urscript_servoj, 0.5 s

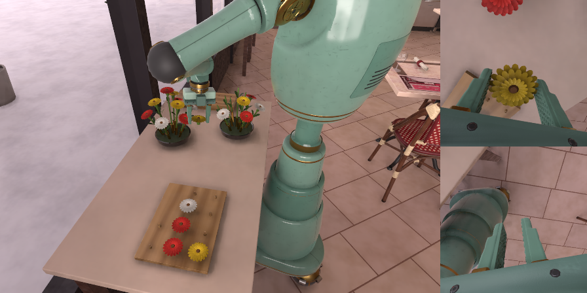R joints 37 68 -75 124 78 -86 77, 274 -298 1004, 0 0 -100, 14 -99 0, 22. L joints 27 70 -66 123 77 -93 59, 259 343 997, -3 11 -99, -42 -90 -9, 56. Torso joints 547. Base. Camera -444 802 1551, 60 -48 -63, -63 -78 0
servoj([0.6470, 1.1789, -1.3126, 2.1674, 1.3572, -1.5022, 1.3454]) # right
rq_move(205) # right
servoj([0.4772, 1.2169, -1.1561, 2.1473, 1.3517, -1.6161, 1.0261]) # left
rq_move(124) # left
set_torso([0.547])
set_base([0.000, 0.000, 0.0000])

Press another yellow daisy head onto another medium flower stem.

servoj([0.6465, 1.1791, -1.3124, 2.1665, 1.3571, -1.5004, 1.3436]) # right
servoj([0.7444, 0.8418, -1.2540, 2.1231, 1.6524, -2.1218, 1.4028]) # left
rq_move(147) # left
set_base([0.000, 0.000, 0.0002])
